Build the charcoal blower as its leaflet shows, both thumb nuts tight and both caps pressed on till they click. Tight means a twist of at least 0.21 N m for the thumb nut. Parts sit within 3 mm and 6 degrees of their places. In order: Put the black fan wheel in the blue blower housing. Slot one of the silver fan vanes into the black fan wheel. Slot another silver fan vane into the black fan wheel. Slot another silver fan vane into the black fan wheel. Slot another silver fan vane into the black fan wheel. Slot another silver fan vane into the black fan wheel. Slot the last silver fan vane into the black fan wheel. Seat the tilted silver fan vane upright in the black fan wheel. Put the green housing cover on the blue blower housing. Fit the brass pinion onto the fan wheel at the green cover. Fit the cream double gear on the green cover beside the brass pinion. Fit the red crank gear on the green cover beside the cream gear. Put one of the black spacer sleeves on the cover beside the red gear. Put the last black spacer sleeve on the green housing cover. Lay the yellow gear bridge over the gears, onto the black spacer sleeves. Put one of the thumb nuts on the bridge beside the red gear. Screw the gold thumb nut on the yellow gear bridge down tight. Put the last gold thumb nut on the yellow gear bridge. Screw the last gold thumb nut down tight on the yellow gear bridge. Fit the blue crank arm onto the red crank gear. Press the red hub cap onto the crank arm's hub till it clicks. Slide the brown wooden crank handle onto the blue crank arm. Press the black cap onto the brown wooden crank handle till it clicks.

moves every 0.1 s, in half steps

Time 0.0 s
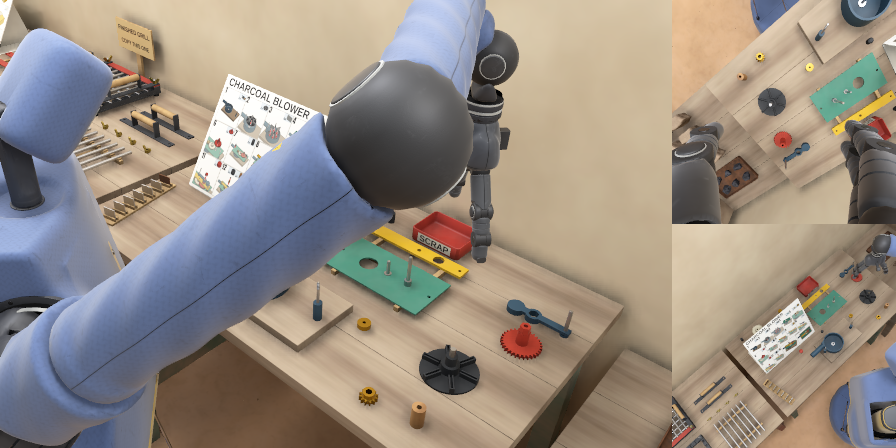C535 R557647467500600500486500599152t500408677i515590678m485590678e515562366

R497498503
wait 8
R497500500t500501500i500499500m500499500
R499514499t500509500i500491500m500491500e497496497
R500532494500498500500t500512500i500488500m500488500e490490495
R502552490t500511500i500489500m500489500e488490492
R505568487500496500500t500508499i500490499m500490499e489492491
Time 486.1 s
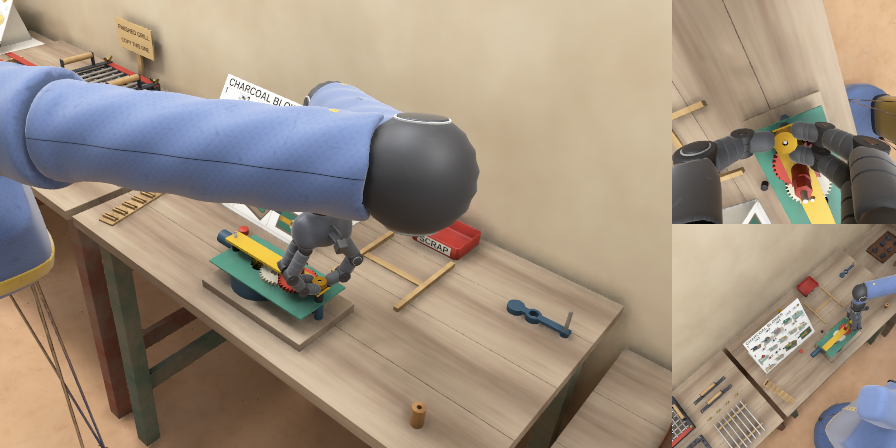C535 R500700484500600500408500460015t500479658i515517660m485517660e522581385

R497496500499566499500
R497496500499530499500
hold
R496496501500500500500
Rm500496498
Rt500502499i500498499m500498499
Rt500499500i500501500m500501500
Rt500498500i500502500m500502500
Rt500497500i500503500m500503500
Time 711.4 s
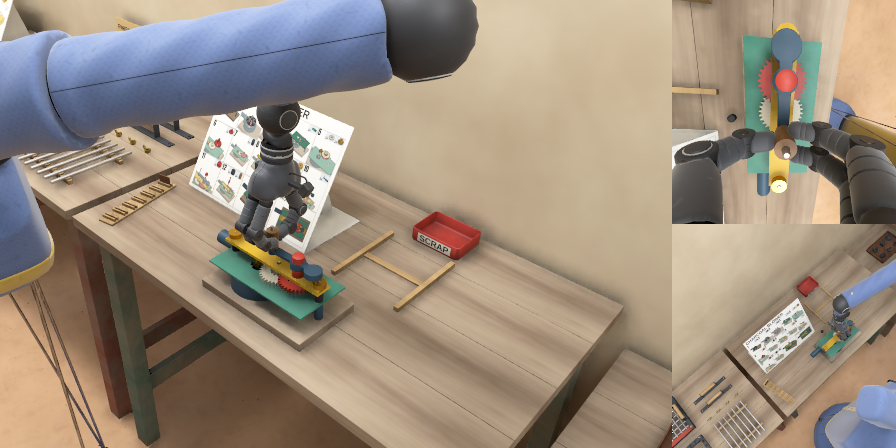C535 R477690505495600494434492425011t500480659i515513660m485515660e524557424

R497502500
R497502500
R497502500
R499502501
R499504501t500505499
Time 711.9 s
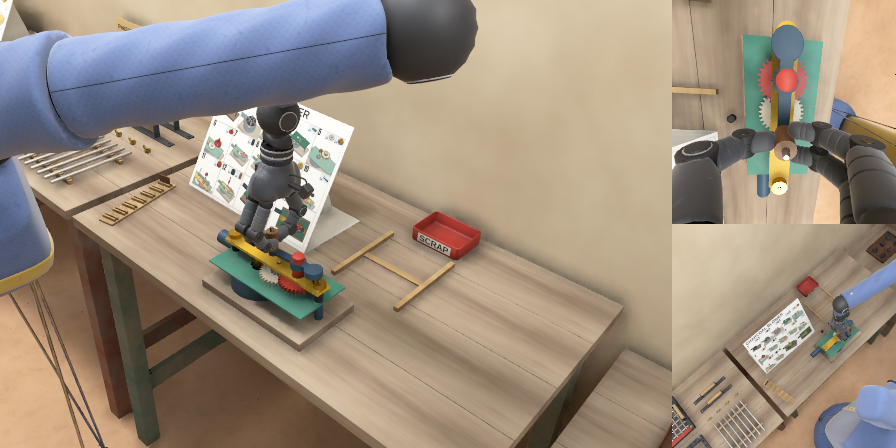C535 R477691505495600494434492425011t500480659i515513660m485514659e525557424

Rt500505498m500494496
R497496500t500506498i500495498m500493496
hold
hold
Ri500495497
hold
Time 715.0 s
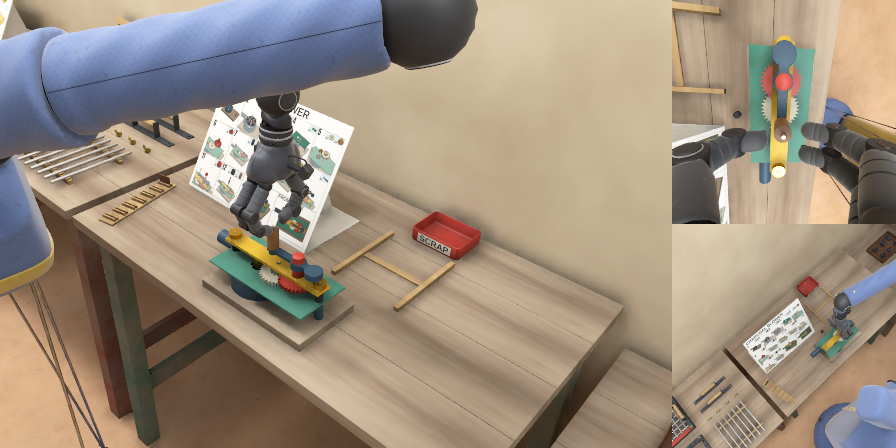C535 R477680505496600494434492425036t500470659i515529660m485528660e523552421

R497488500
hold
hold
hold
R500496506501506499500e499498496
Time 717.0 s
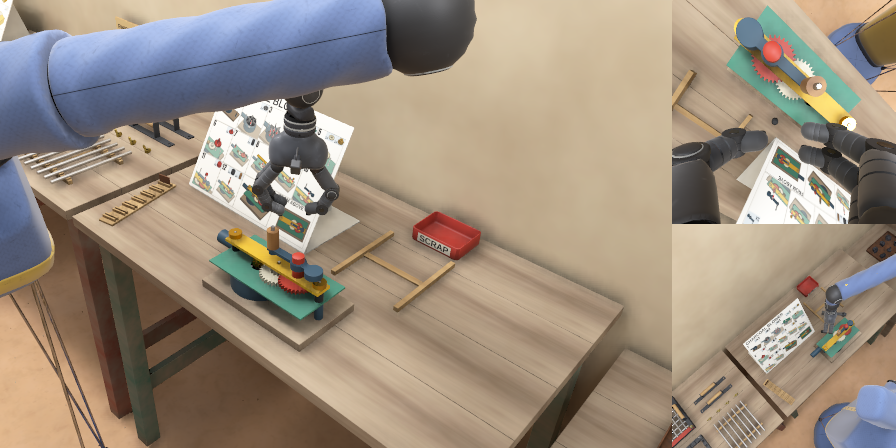C535 R487682521496600500401496511036t500470659i515529660m485529660e524556426

R509510519500536500500
R508512517500536500500
R508518517501538499500e504516510
R505522517500538497500
R504530516500538500500
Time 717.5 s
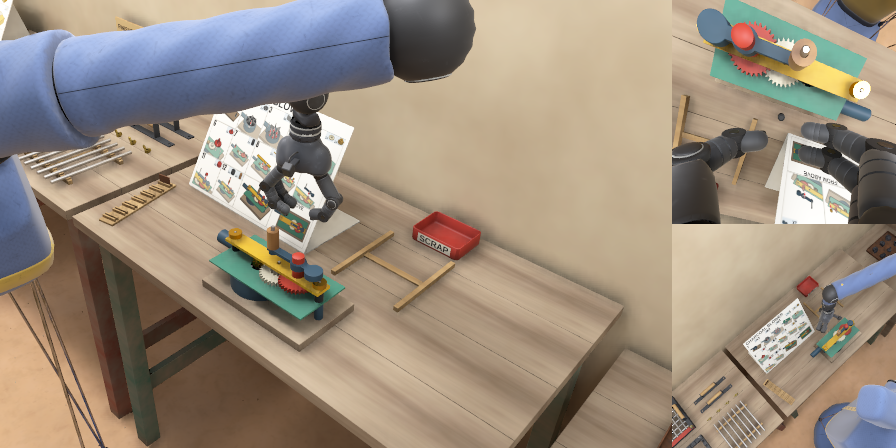C535 R489687525496600501410496544036t500470659i515529660m485529660e525559430

R502538514500536500500
R502540511501536499500
R501540510501536499500
R501548510501530499500e504536510
R498560507500522500500e505540514
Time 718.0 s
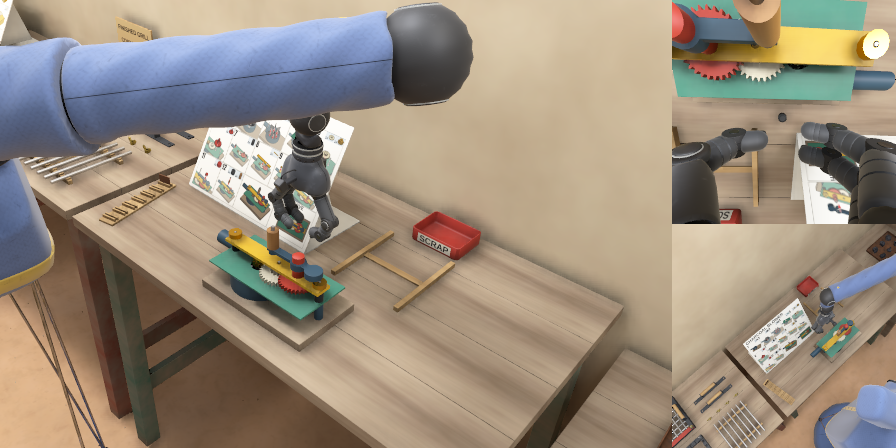C535 R491700528497600502428496569036t500470659i515529660m485529660e527568434

R498560504500512500500e505542512
R499554499501506499500e504538504
R497544497
R496530498501502499500
R499512501
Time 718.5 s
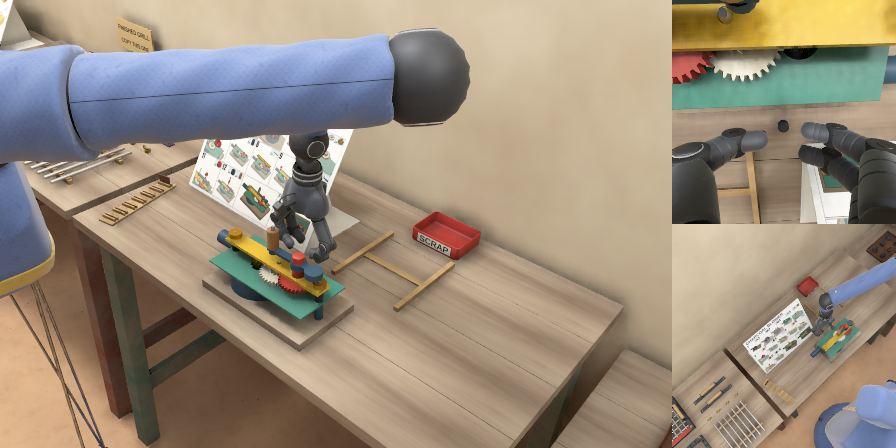C535 R491712528497600503431496573036t500470659i515529660m485529660e527576436

hold
hold
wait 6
R497498500t500502499i500499500
R497502500t500504499i500498500m500498500
R497504500t500504500i500497500m500497501
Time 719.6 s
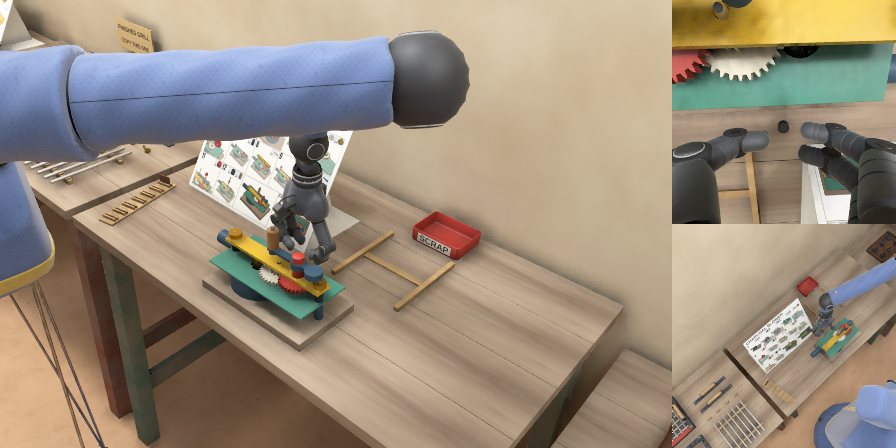C535 R491713528497600503431496573033t500472658i515528660m485528660e527577436

R497506500t500501500i500499500m500499500
R499508501t500503499i500497499m500497499
R499510501t500499500i500499500m500499500
R499510501t500502499i500497499m500497499
R497508500t500499500i500500501m500500501
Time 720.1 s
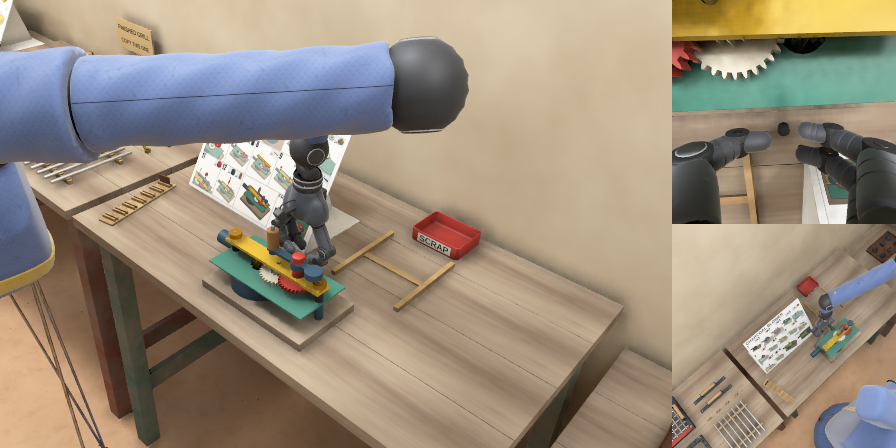C535 R491716528497600503431496573028t500474658i515525660m485525659e528579437

R497508500t500502499i500498499m500498499
R499510499t500501500i500499500m500499500
R499510499t500500501i500499500m500499500
R497510500t500501500i500499500m500499500
R497510500t500500501i500500501m500500501
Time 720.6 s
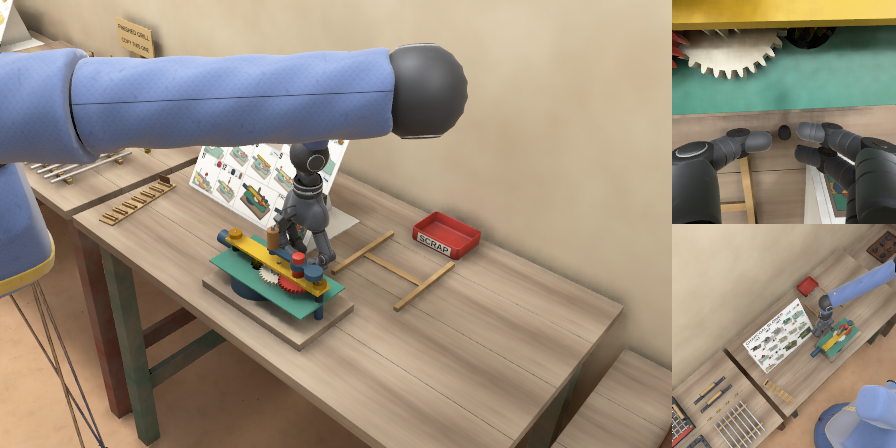C535 R491719528497600503431496573027t500475658i515524660m485524659e528581438

R497508500
R499506501
R499504501
R497504500
hold
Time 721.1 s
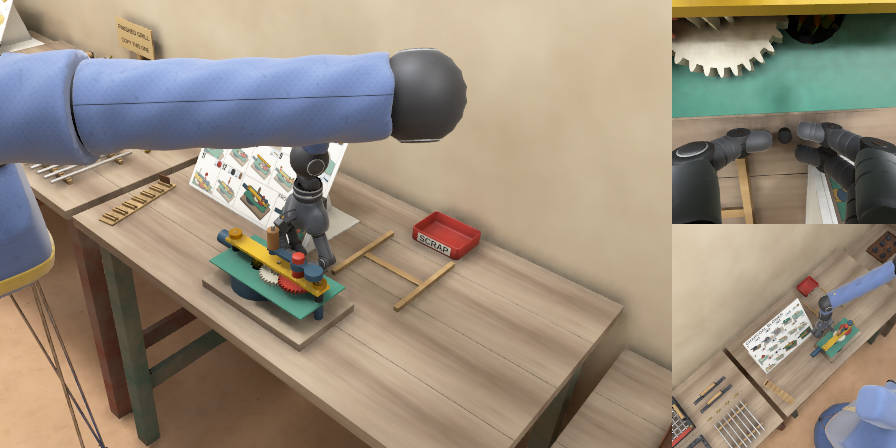C535 R491721528497600503431496573027t500475659i515524660m485524660e528583438

hold
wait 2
R499500501
R499502501
R497502500
R497502500e500500503
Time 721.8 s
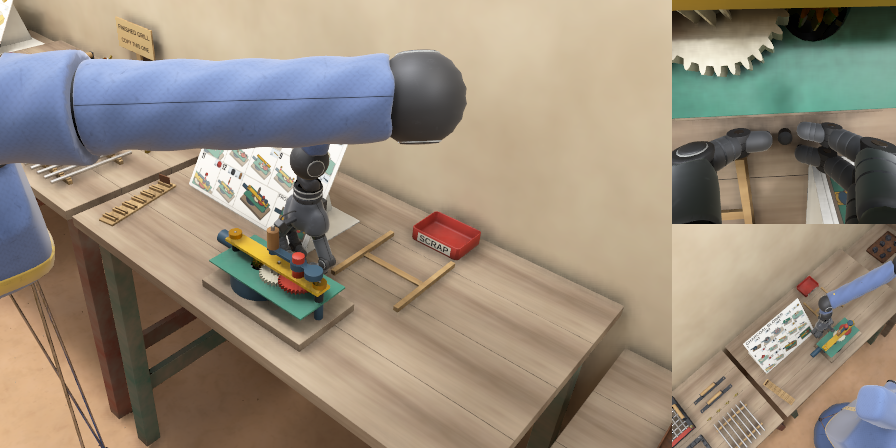C535 R491722528497600503431496573027t500475659i515524660m485524660e528584438

R497502500
R497502500
R497504497
R499502499
R497502500
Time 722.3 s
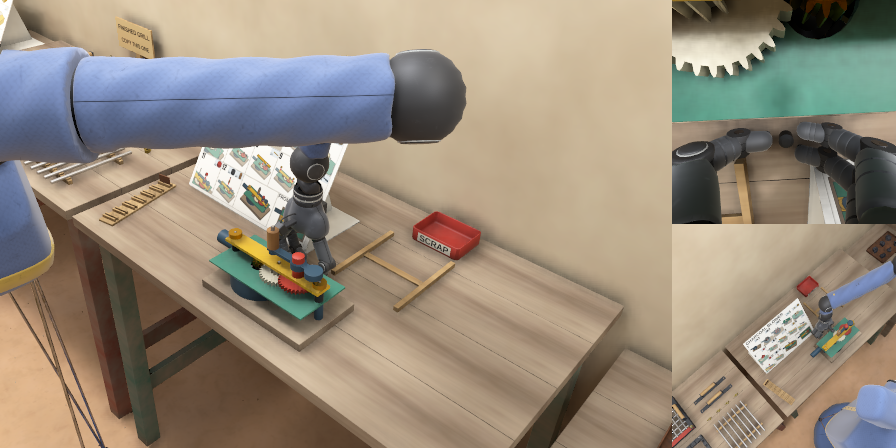C535 R491724528497600503431496573027t500475659i515524660m485524660e528584439

R497502503
R499502501
R497496500
hold
hold
R497498500
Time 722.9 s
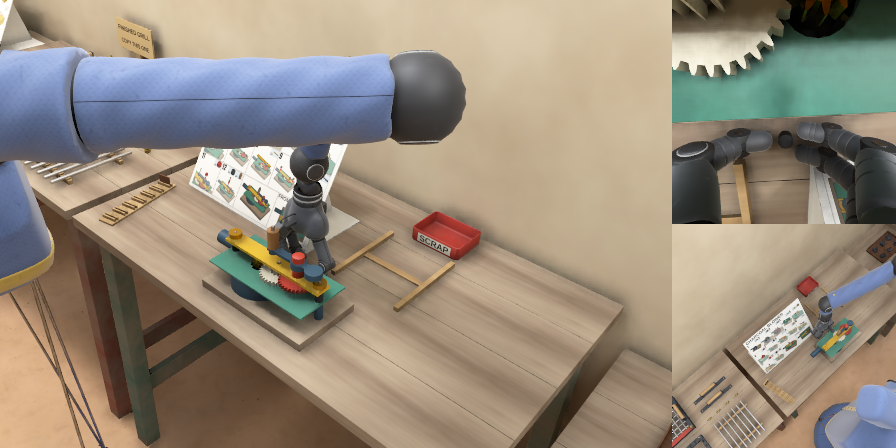C535 R491724528497600503431496573027t500475659i515524660m485524660e528584439

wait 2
Rt500504500i500495500m500496500
Rt500505500m500495500
Ri500495500m500495500
Rt500503500i500494500m500495500
Rt500503500i500495500m500495500
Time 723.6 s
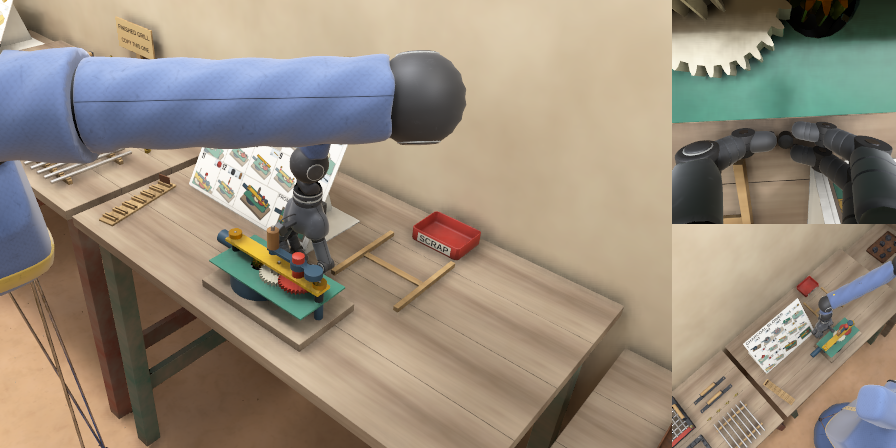C535 R491724528497600503431496573016t500480659i515518660m485519660e528584439

Rt500503500i500494500m500495500
Rt500503500i500494500m500495500
Rt500504500i500494500m500495500
Rt500499500i500494500m500498500
Rt500500499i500499499m500499499
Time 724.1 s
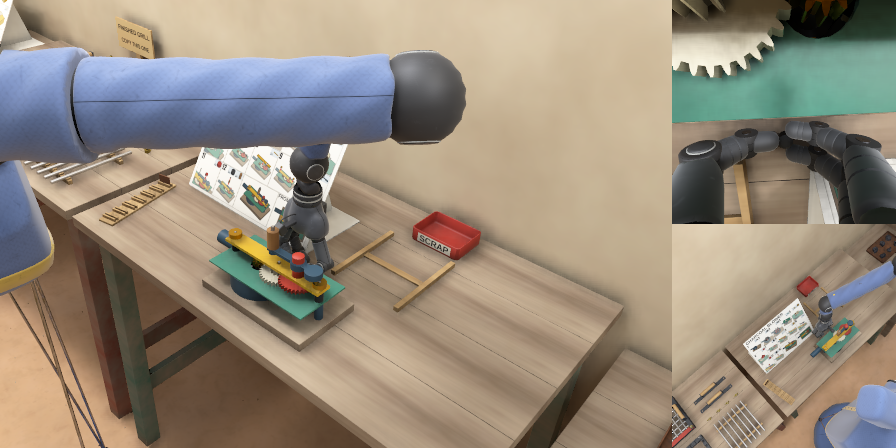C535 R491724528497600503431496573007t500482659i515510661m485513661e528584439

Rt500502498i500499498m500498498
Ri500501499m500499499
R499498501i500499499m500498499
hold
R497498500
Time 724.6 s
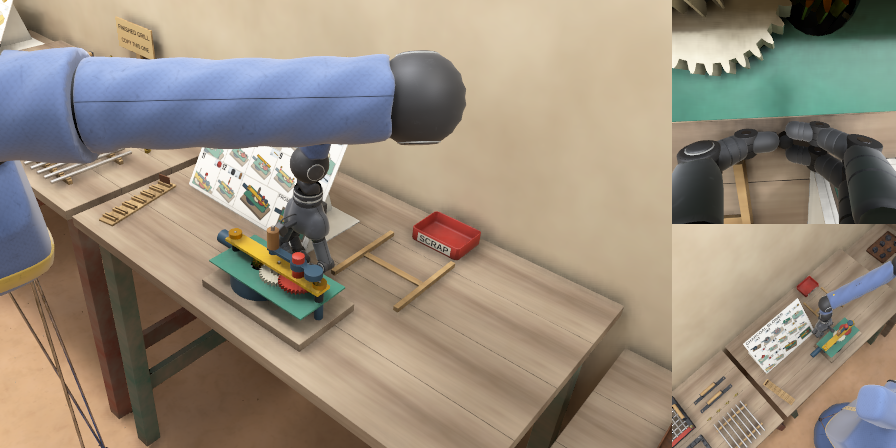C535 R491724528497600503431496573007t500483658i515511660m485513660e528584439

hold
R497500500
hold
hold
hold
Ri500498499
hold
R497498500
Rt500502500
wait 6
R497496500
R497498500
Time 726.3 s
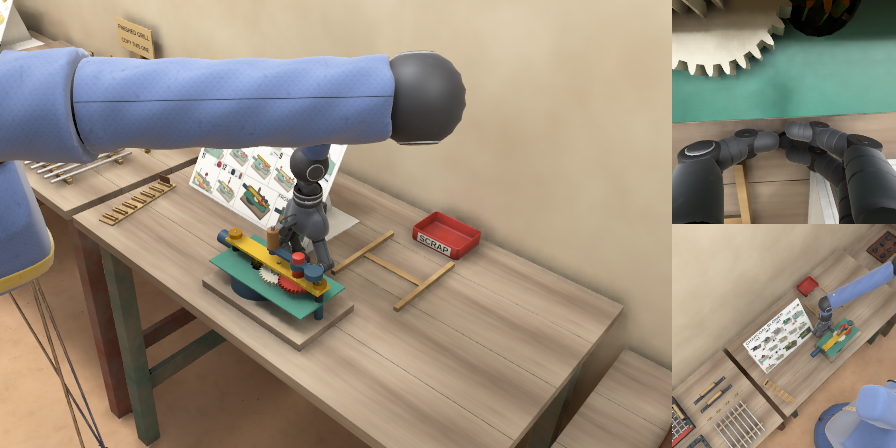C535 R491724528497600503431496573006t500483658i515511660m485513660e528584439

hold
hold
hold
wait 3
R497496500
R497494500
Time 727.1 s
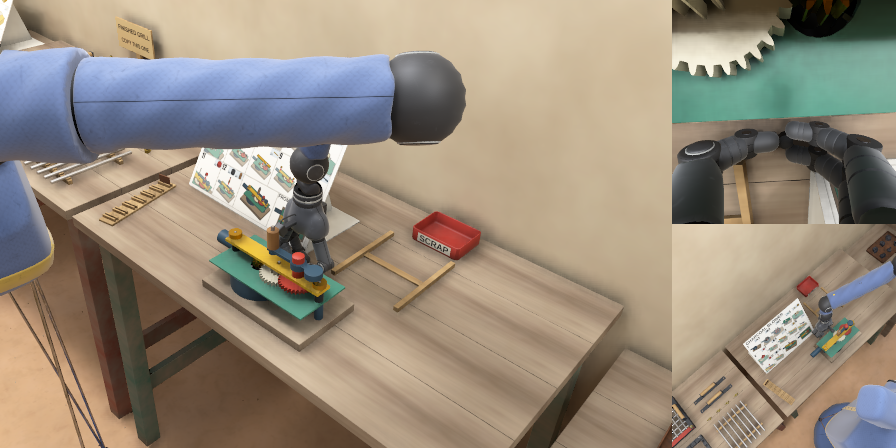C535 R491724528497600503431496573006t500483658i515511660m485513660e528584439

R499490501
R497488503
R496486501
R497486500
R497486500
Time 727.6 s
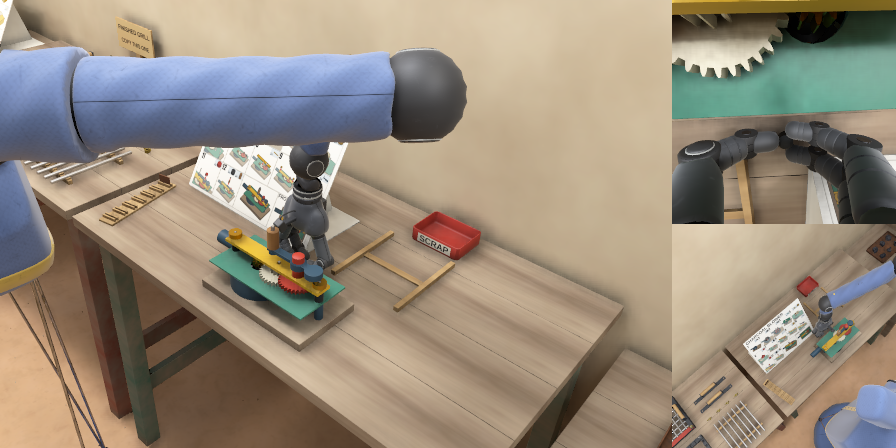C535 R491722528497600503431496573006t500483659i515511660m485513660e528583438

R497490500
R497492500
hold
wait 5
R499496501
hold
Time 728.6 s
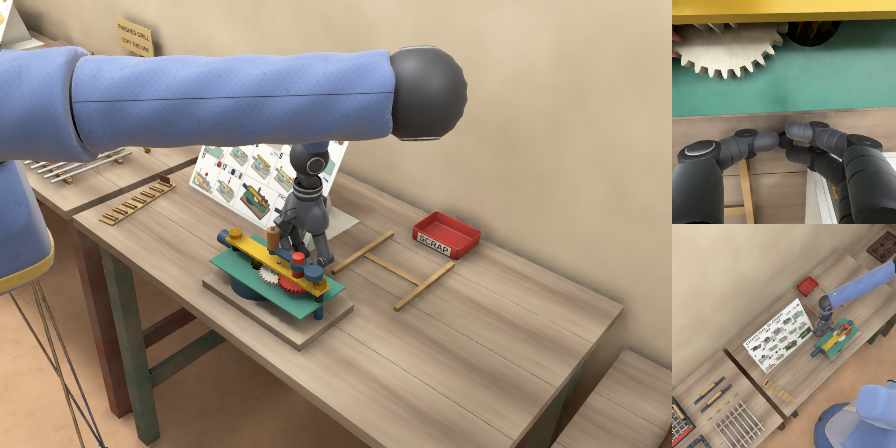C535 R491720528497600503431496573006t500483659i515511660m485513660e528582438

hold
hold
R497484500
R497470500
R497454500
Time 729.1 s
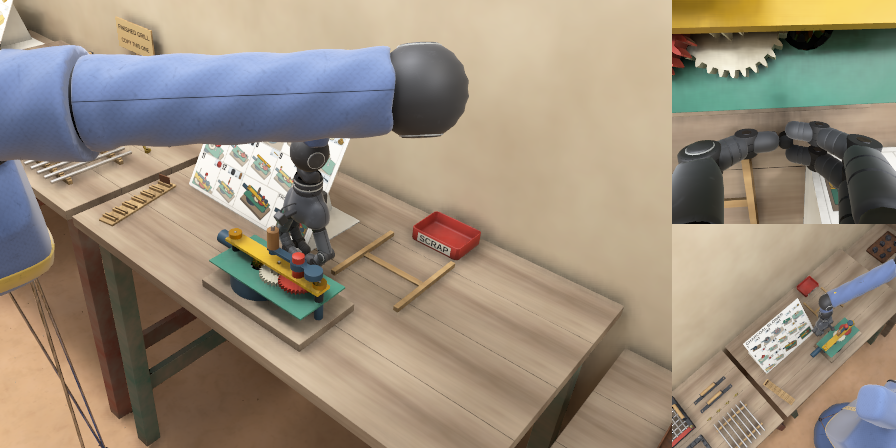C535 R491717528497600503431496573006t500483659i515511660m485513660e528581437

R494442500e498466489
R496432501e496458490
R499430501e496460487
R499430499e496462484
R496432496
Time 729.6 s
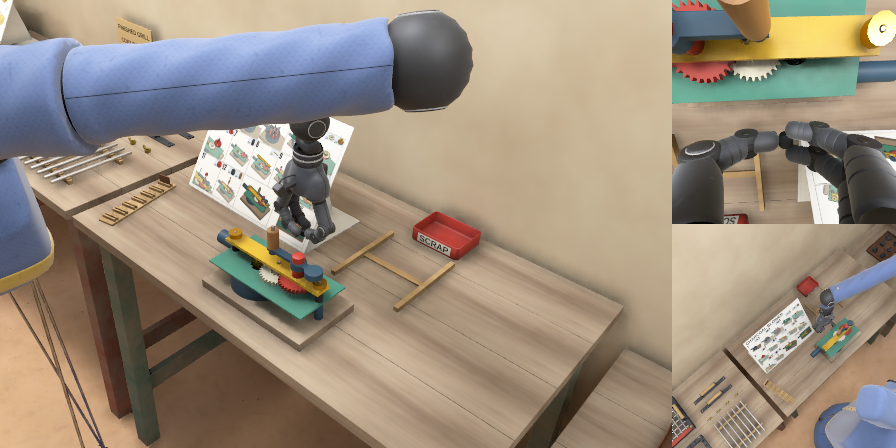C535 R491700528498600503431496573006t500483659i515511660m485513660e527570434

R492430491499496501500
R488432487499494501500
R488432484500492500500t500503498i500499500m500497499
R485434481500492500500e493464471
R484436479499492501500e491462473
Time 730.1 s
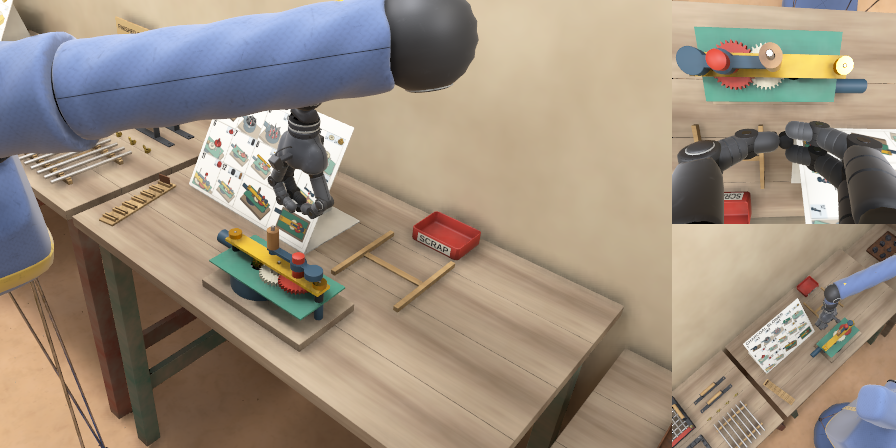C535 R489682524497600504427495568006t500483658i515511660m485513660e526561426

R483444475499492501500
R480456467
R475466458
R471480451
R470490446e496498455
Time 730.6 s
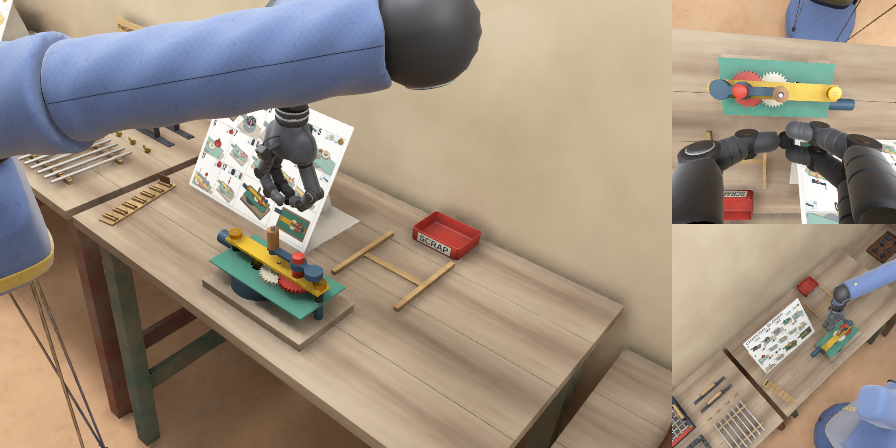C535 R484674515497600503425495566006t500483658i515511660m485513660e524556416

R470496449497498500500
R471500456
R473504468
R478504479
R486502491
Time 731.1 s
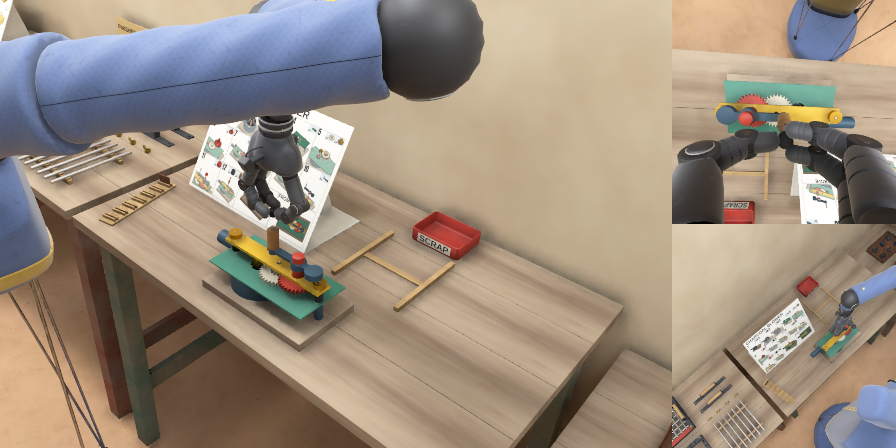C535 R478674505497600503425496566006t500483658i515511660m485513660e523556410

hold
R497498500
hold
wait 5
R496500501
R496502501
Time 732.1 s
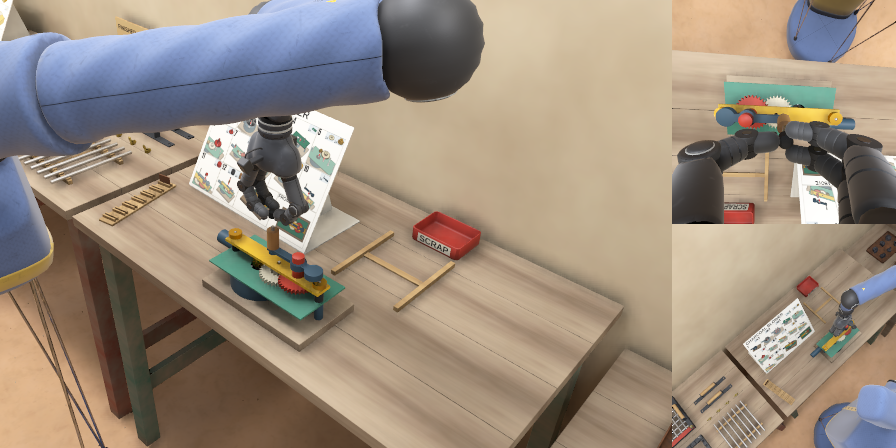C535 R477675504497600502425496566006t500483658i515511660m485513660e524556410

R497504500
R497506500
R497508500
R496510501
R496508501t500502500
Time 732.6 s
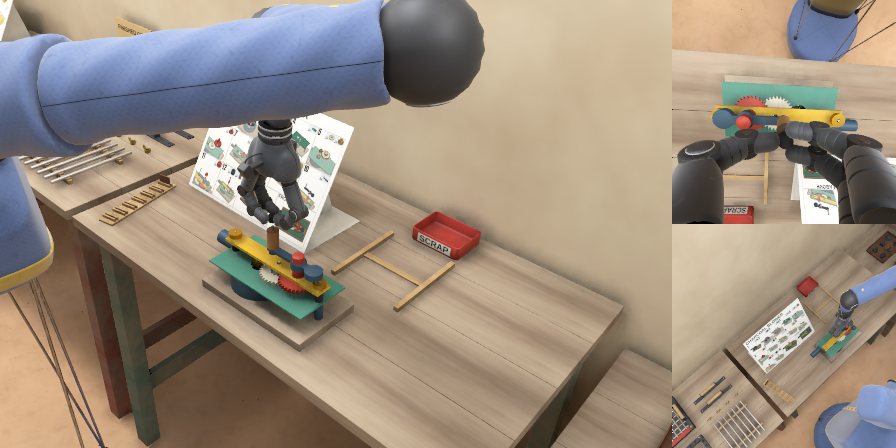C535 R477678504497600502425496566006t500483658i515511660m485513660e524558411

R497508503
R499508501
R497506500
R497504500
hold
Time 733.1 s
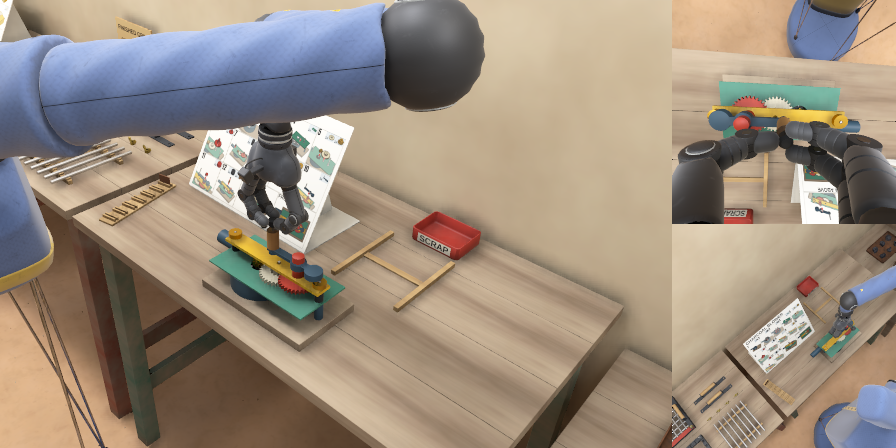C535 R477680504497600502425496566006t500483659i515511660m485513660e524560411

hold
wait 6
R497500500
hold
R496502501
hold
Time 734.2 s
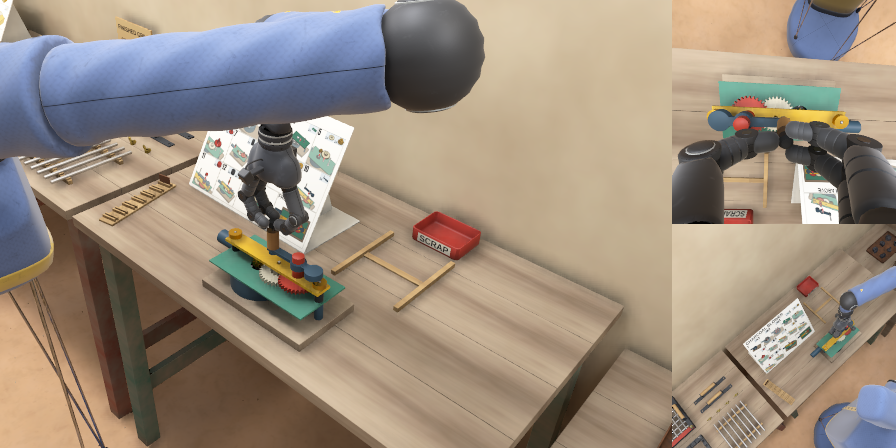C535 R477680504497600502425496566006t500483659i515511660m485513660e525560412

R497500500
R497500500
R497502500
hold
R497500500
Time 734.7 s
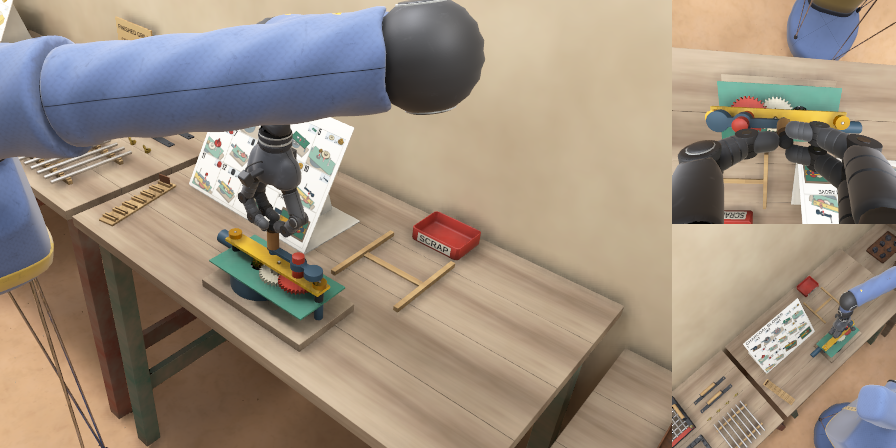C535 R477681504497600502425496566006t500483659i515511660m485513660e525561412

R497502500e499500490
hold
R496500501
R496500501
R497502500
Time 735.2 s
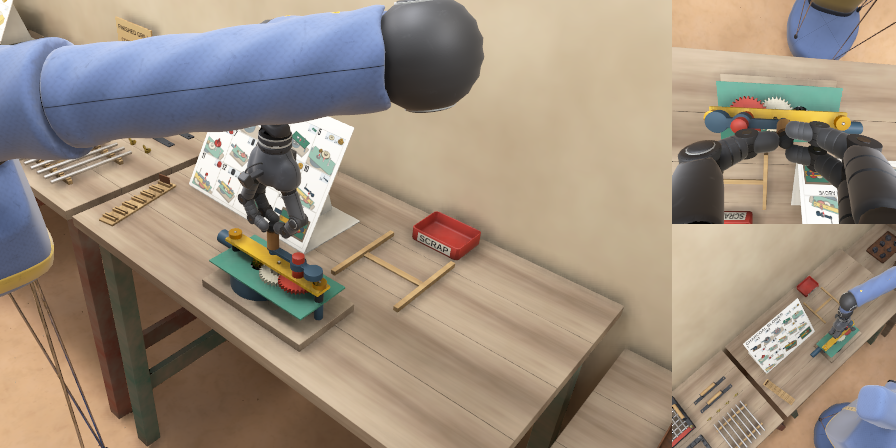C535 R477682504497600502425496566006t500483659i515511660m485513660e524560412

R497500500
hold
hold
Rt500503498i500497499m500497498
Rt500505497i500496498m500495497
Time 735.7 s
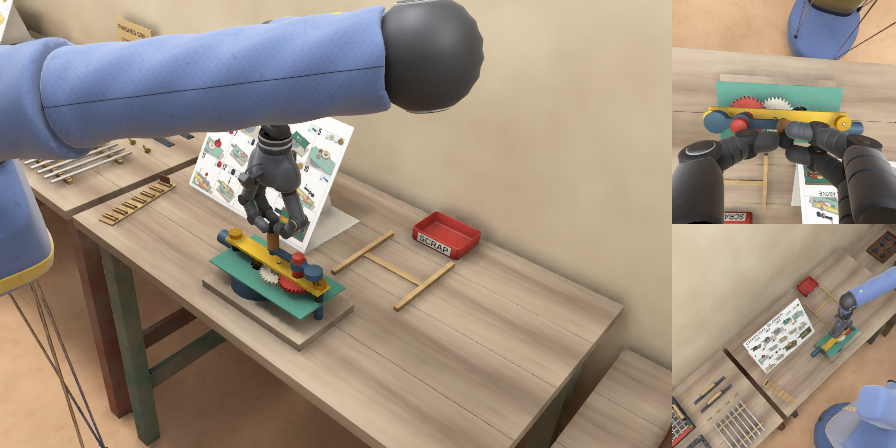C535 R477683504497600502425496566005t500484658i515511660m485513660e525560412

Rt500506497i500495498m500494497
hold
Rt500506497i500494497
Rm500494498
hold
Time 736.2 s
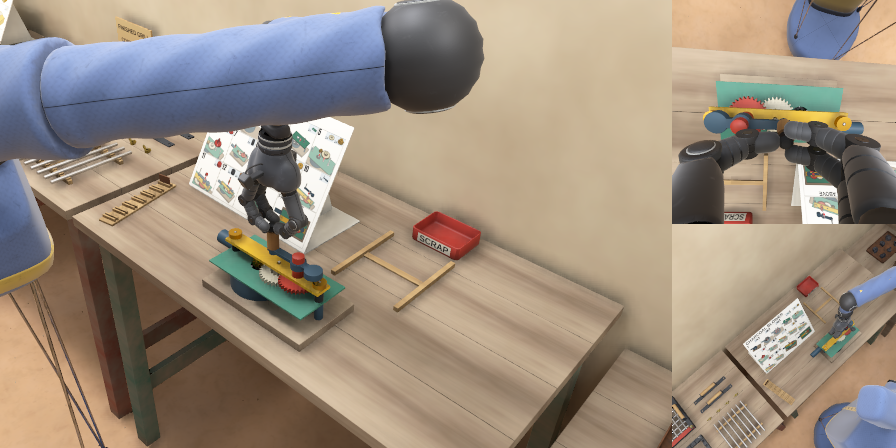C535 R477683504497600502425496566004t500484658i515509660m485512660e525561412

hold
R497500500
R497502500
R497506500
R497506500
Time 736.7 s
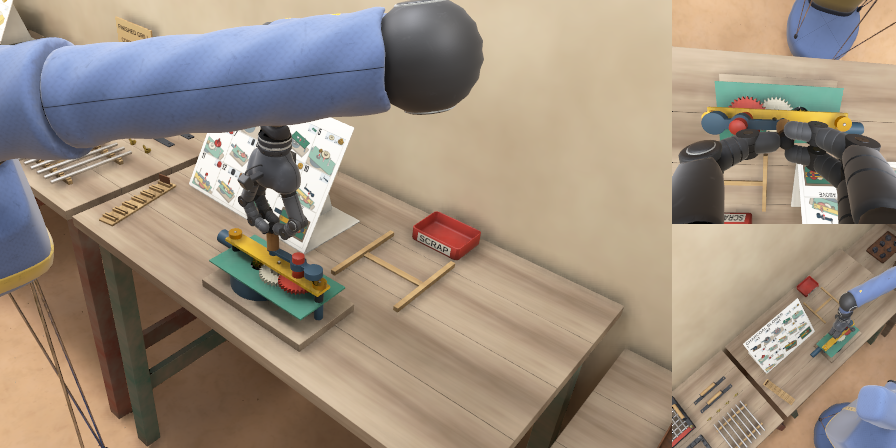C535 R477683504497600502425496566003t500485657i515509660m485512660e525561412

hold
R499504499
hold
R499504499
R499506499
hold
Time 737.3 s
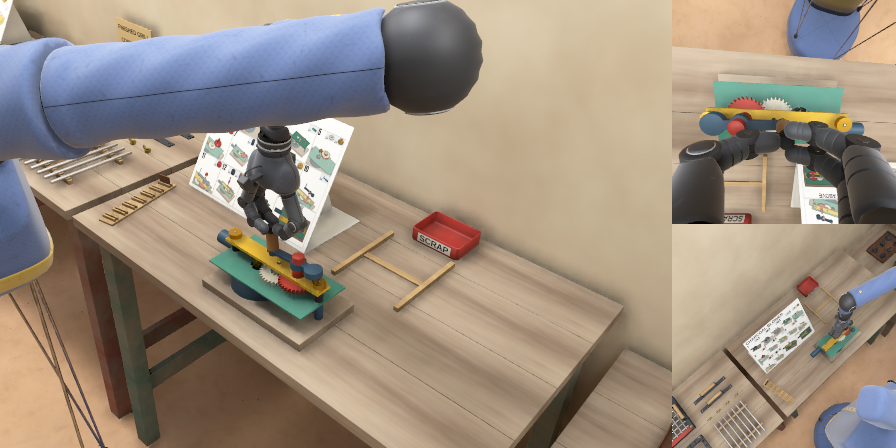C535 R477684505497600502425496566003t500485657i515509659m485512660e525561413

hold
hold
R500504497
hold
hold
R499506499
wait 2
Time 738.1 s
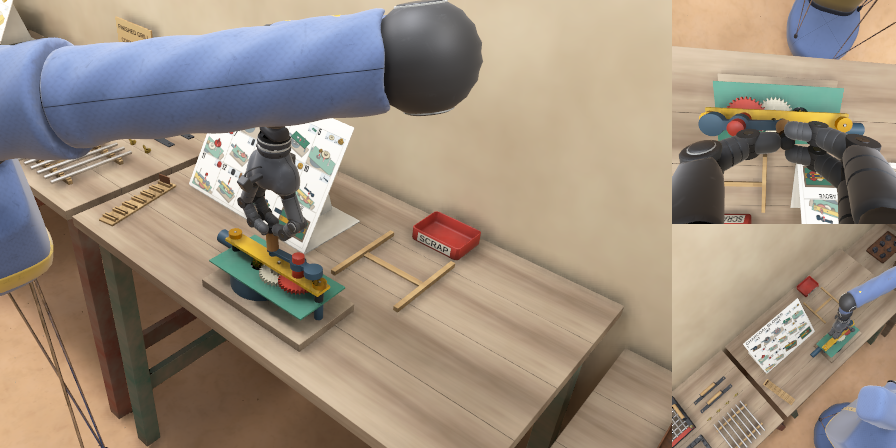C535 R477684505497600502425496566003t500485657i515510659m485512660e525562413

R500504497
R499498499
R499500499
R500502497
hold
R499500499
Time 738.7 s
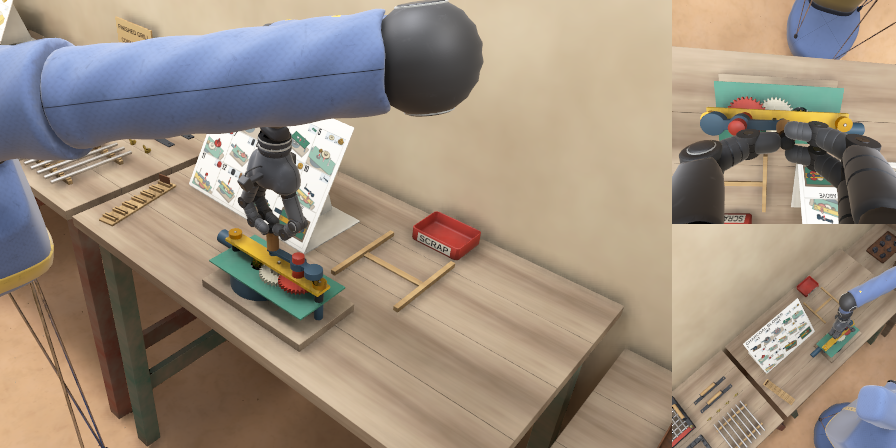C535 R477684504497600502425496566003t500485657i515510659m485512660e525562412

R499500499
hold
R499500499
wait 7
Rt500504499m500493497
hold
hold
R499498499
hold
R497498500
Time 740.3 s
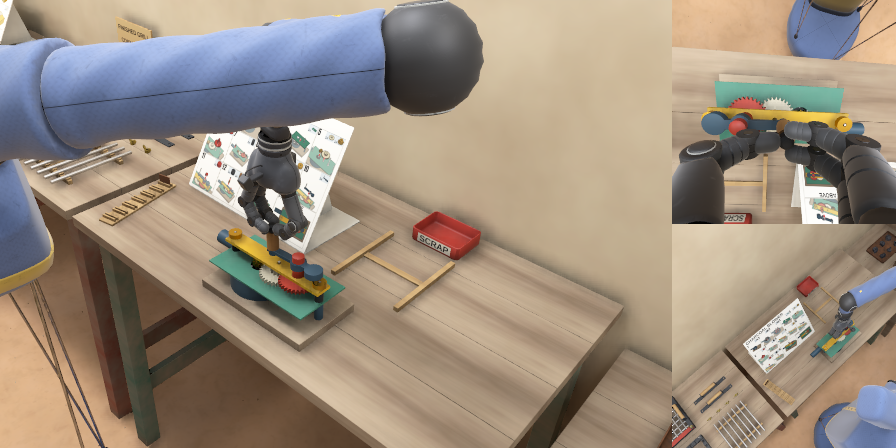C535 R477683504497600502425496566003t500485658i515509659m485512660e525561412

R497498500
hold
R497496500
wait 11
R497496500
hold
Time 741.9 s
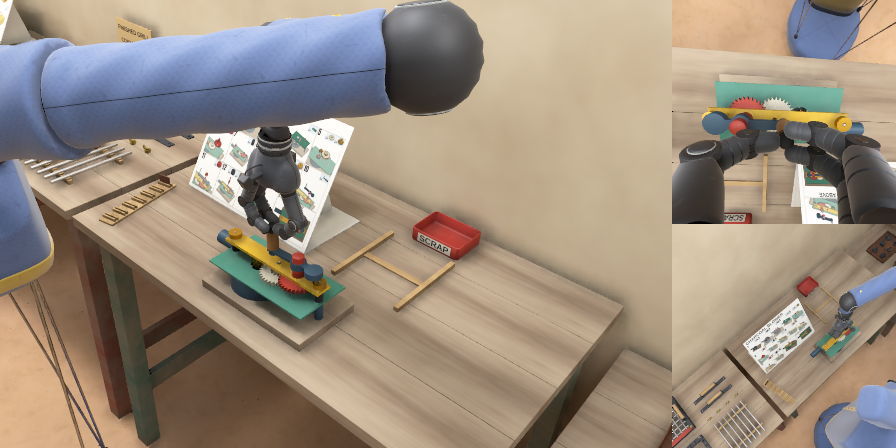C535 R477683504497600502425496566003t500485658i515509660m485512660e525561412

R497496500
hold
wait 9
R497496500
hold
R497494500
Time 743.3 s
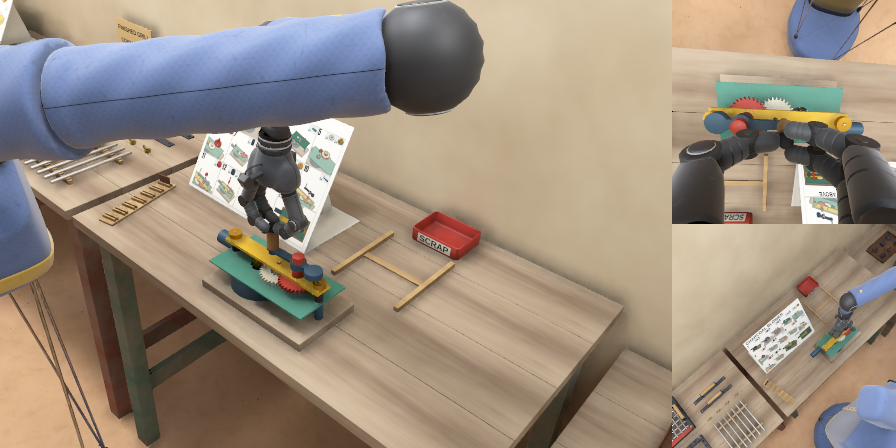C535 R477683504497600502425496566004t500484658i515509660m485512660e525561412

hold
R497494503
Rt500506497i500496498
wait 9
Rt500503498i500498499m500497498
R497496500t500501500i500499500m500499500
Rt500498500i500502500m500502500
Rt500497500i500503500m500503500
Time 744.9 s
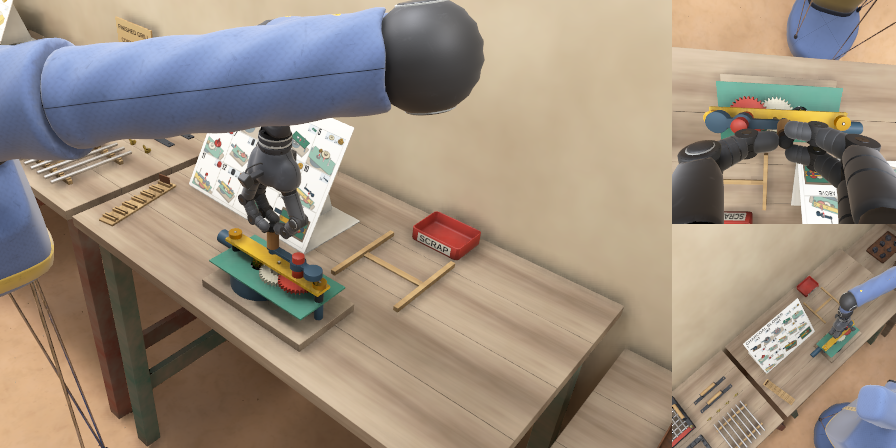C535 R477682504497600502425496566006t500483659i515510660m485512661e525561412

Rt500496499i500504499m500504499
Rt500492501i500512500m500509500
Rt500486501i500516499m500516499
Rt500482505i500526505m500523505
Rt500483508i500520508m500519508
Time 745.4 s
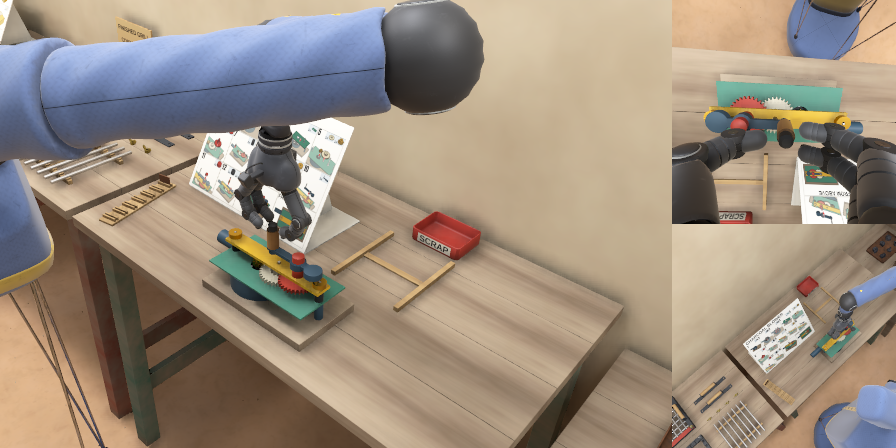C535 R477682504497600502425496566044t500465662i515531662m485532663e525561412

Rt500491506i500513508m500512508
Ri500505505
hold
hold
hold
